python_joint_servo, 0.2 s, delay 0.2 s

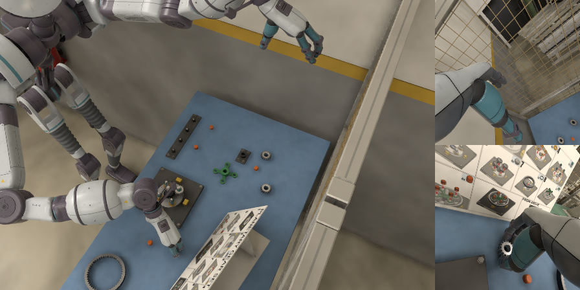R joints 77 44 -61 94 30 -82 73, 823 -275 21, 0 1 -100, 88 -48 0, 39, tips 21 24 153, 34 82 155, 9 84 155. L joints 127 8 -35 42 22 -100 15, 951 189 669, 7 17 -98, -98 -15 -10, 119, tips 21 14 152, 30 -130 154, 6 -130 154. Torso joints 483. Camera 1253 -597 1458, -31 45 -84, 83 56 -1
right.servo_j([1.335, 0.760, -1.063, 1.643, 0.526, -1.433, 1.273])
right.gripper.move(0.039)
right.move_thumb(0.021, 0.024, 0.153)
right.move_index(0.034, 0.082, 0.155)
right.move_middle(0.009, 0.084, 0.155)
left.servo_j([2.211, 0.140, -0.610, 0.733, 0.378, -1.750, 0.264])
left.gripper.move(0.119)
left.move_thumb(0.021, 0.014, 0.152)
left.move_index(0.030, -0.130, 0.154)
left.move_middle(0.006, -0.130, 0.154)
torso.move(0.483)

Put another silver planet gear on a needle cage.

right.servo_j([1.341, 0.760, -1.064, 1.644, 0.535, -1.439, 1.269])
right.gripper.move(0.020)
right.move_thumb(0.022, 0.041, 0.150)
right.move_index(0.033, 0.074, 0.153)
right.move_middle(0.008, 0.076, 0.152)
left.servo_j([2.212, 0.139, -0.610, 0.732, 0.378, -1.749, 0.264])
